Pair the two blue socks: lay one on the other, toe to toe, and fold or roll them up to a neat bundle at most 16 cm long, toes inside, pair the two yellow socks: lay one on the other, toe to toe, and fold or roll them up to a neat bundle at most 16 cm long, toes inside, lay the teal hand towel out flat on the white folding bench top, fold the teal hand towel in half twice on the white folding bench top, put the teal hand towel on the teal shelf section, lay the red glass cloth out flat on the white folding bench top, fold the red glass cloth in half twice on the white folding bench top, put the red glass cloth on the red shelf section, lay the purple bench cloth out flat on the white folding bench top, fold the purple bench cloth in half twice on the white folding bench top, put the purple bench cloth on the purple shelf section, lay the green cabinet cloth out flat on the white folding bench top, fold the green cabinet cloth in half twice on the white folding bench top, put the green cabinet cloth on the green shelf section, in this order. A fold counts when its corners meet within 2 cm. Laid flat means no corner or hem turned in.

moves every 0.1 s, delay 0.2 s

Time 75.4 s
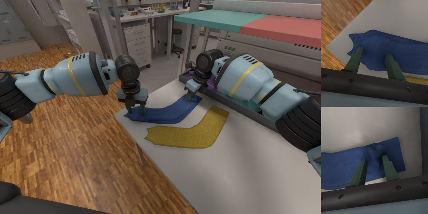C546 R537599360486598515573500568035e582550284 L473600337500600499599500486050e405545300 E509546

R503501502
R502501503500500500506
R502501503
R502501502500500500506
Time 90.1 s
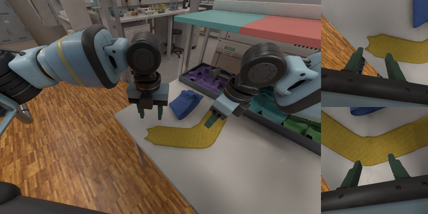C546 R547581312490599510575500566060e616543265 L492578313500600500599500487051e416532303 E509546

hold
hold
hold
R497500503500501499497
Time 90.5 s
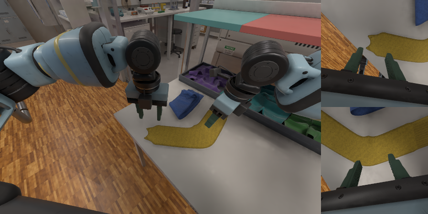C546 R547581312491599510575500566060e616542265 L491578313499600499599500486051e416532303 E509546

R492501506501503498494
R485502511501505498500
R481503516501507497497
R476504520502508496500
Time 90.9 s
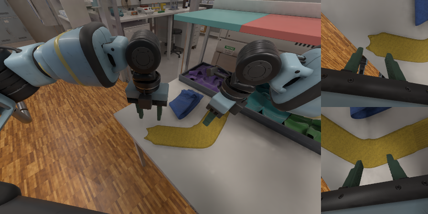C546 R544581313492599511577499564054e614542267 L491578313499600499599500486051e416532303 E509546

R473504522502509495497
R472503524502509495500
R472503524502509495497
R474504523502509495500e462493516
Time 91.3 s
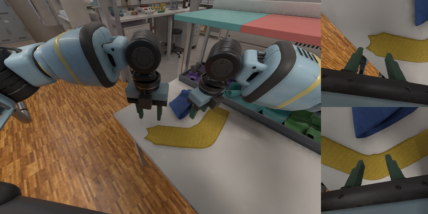C546 R534583322500599513584493554048e602541276 L491578313499600499599500486051e416532303 E509546

R476505521502508496497
R480505518502505497500
R485507514501503498500
R489509512
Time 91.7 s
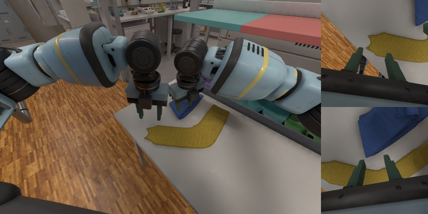C546 R523585332509598515589486543042e585539283 L491578313499600499599500486051e416532303 E509546

R492511509
R493513507
R494515506
R496514505
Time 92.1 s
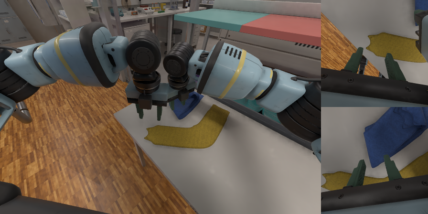C546 R518589336510598515590484541042e577541285 L491578313499600499599500486051e416532303 E509546

R497513503
R498511501
R499509500
R500507500
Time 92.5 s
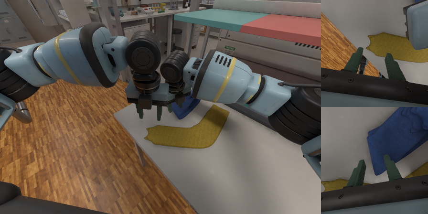C546 R517595338510598515590484541042e575544286 L491578313499600499599500486051e416532303 E509546

R500506500
R501506500
R500505500
R500504500
